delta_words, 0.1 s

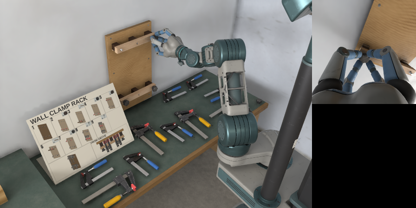R 5 702 1417, -65 0 76, -70 -37 -60, 24, tips 0 -21 156, 24 0 156, 0 22 157, -19 0 156. Base. Camera 1119, 0 61 79, 100 0 0

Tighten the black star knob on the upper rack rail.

R left 2 down 1 near 1 tipnear 16 tipleft 18 close 14t500511495i484500492m500483492r515500492 B500500500
